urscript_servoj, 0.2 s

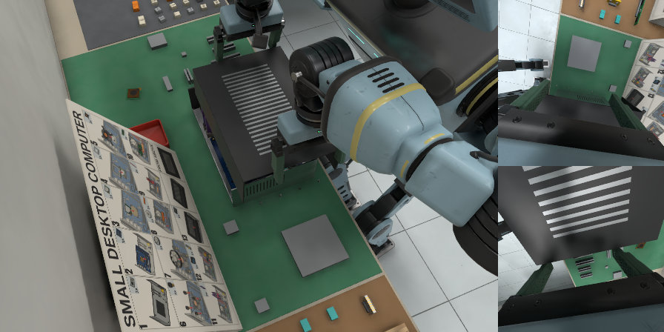R joints 150 45 -92 135 113 -99 7, 348 -197 983, 4 -18 -98, 99 -14 7, 110. L joints 154 27 -99 121 112 -91 -8, 391 106 983, 9 16 -98, 99 -15 6, 110. Torso joints 331. Base. Camera 668 400 1641, -24 -45 -86, -87 50 -2
servoj([2.6165, 0.7873, -1.6129, 2.3477, 1.9763, -1.7258, 0.1241]) # right
rq_move(1) # right
servoj([2.6799, 0.4743, -1.7237, 2.1123, 1.9537, -1.5856, -0.1418]) # left
rq_move(0) # left
set_torso([0.331])
set_base([0.000, 0.000, 0.0000])

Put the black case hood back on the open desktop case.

servoj([2.6133, 0.9190, -1.6087, 2.4055, 1.9496, -1.7341, 0.0595]) # right
rq_move(0) # right
servoj([2.6667, 0.3511, -1.7006, 2.0626, 1.9564, -1.5287, -0.0633]) # left
